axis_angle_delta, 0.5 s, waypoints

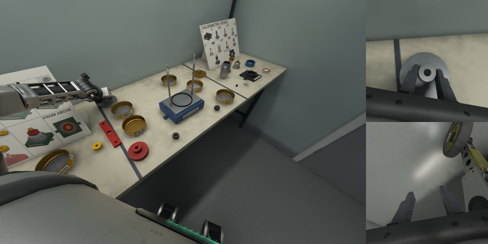R 94 -328 488, 18 11 -98, -50 87 0, 50. L 496 627 830, 53 42 -74, 62 -79 0, 33. Base. Camera 113 25 1272, 61 21 -76, 33 -94 0

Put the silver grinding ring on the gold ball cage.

left position: 0.0 0.0 2.4; gripper: 2.1
base: 0.0 0.0 0.0
